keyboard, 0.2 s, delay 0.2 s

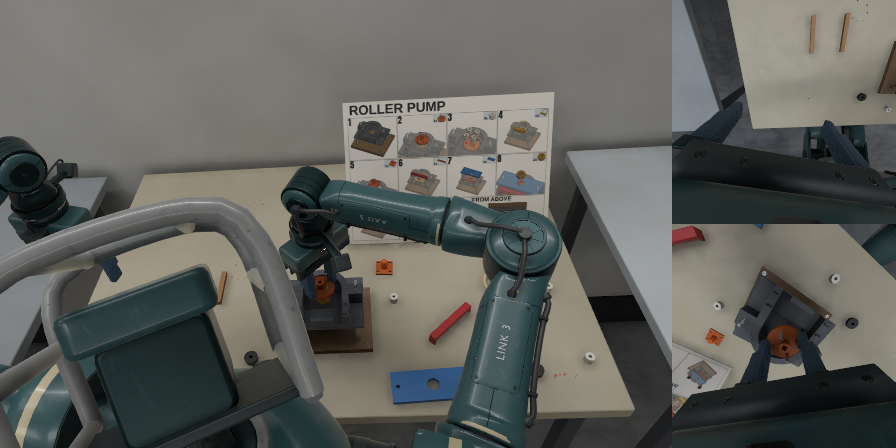R -78 687 554, 0 100 0, -71 0 -71, 38. L -455 592 534, 0 100 0, 96 0 -28, 110. Base. Camera 814, -5 70 71, 100 7 0

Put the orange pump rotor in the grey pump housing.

R> f4 w2 x10
